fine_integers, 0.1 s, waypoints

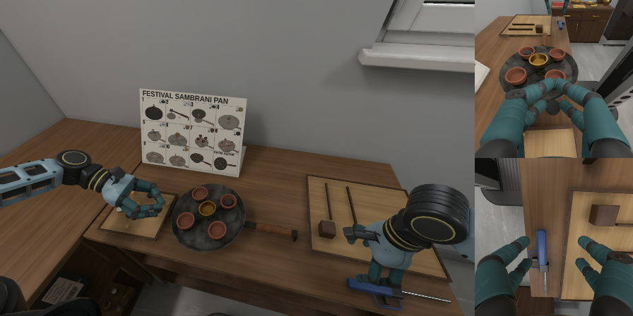R 334 -246 105, 0 0 -100, 100 4 0, 66, tips 19 -41 132, 19 41 131, -19 41 131, -19 -41 131. L 350 289 131, 0 -87 -50, -100 1 0, 0, tips 19 7 131, 19 -6 131, -19 -18 131, -19 16 132. Base. Head 12 45. Camera 131 18 585, 69 15 -71, 21 -98 0
33365,-24622,10508,21711,22666,33,6555,1861,-4065,13151,1857,4110,13072,-1857,4114,13118,-1857,-4146,13110,34970,28882,13114,15778,-15906,9123,0,1861,667,13106,1857,-565,13149,-1857,-1790,13107,-1857,1591,13156,0,0,0,2101,7838

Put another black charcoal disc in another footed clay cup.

33384,-24663,10492,21822,22662,29,6579,1861,-4078,13152,1857,4133,13073,-1857,4188,13112,-1857,-4215,13103,34610,23847,14255,14465,-16766,8362,0,1861,280,12959,1857,58,12900,-1857,-1137,12919,-1857,869,12939,-5,6,3,2165,7841
